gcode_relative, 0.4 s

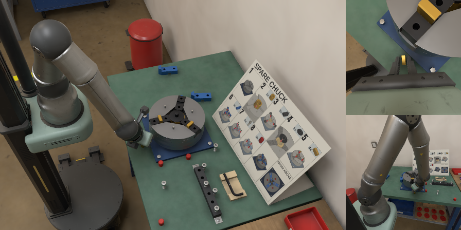R 305 -203 30, 29 32 -90, 74 -67 0, 19. Base. Camera 155 -967 1140, 21 59 -78, 95 -31 1

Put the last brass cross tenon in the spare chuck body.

G91 G1 X-0.1 Y-0.1 Z-4.7 A0.0 B0.0 C0.5 S18.8
